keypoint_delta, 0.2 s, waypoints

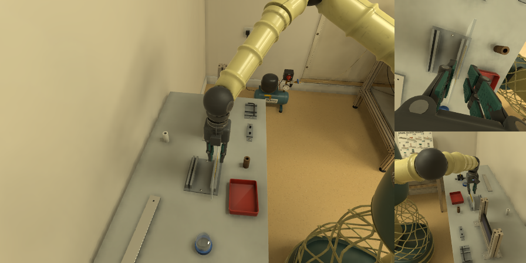R 46 656 545, 0 100 0, 98 0 -19, 26. Base. Camera 799, -2 71 71, 100 3 0

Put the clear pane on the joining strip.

R499521500 B500500500
